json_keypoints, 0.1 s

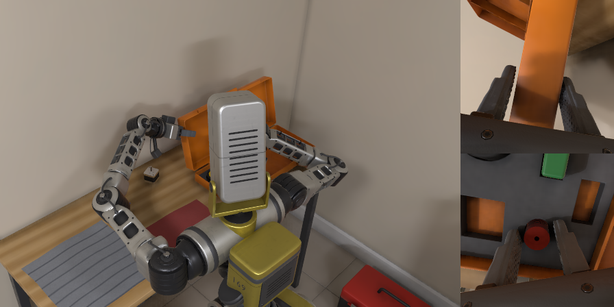R 293 -319 36, 11 5 -99, 42 -91 0, 36. L 498 -213 174, -7 -88 -47, 97 6 -25, 46. Base. Camera -605 719 1208, 55 -57 -61, -69 -72 6
{"right": {"points": [279.6, -324.7, 155.4, 281.6, -293.5, 36.2, 304.8, -344.1, 36.4]}, "left": {"points": [506.6, -107.0, 230.9, 530.3, -210.6, 166.1, 466.4, -214.4, 182.6]}, "base": [0.0, 0.0, 0.000]}

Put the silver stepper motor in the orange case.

{"right": {"points": [279.6, -324.6, 154.9, 281.6, -293.4, 35.8, 304.8, -344.0, 35.9]}, "left": {"points": [506.6, -107.1, 229.8, 530.2, -210.6, 165.0, 466.4, -214.5, 181.5]}, "base": [-0.3, 0.0, 0.000]}
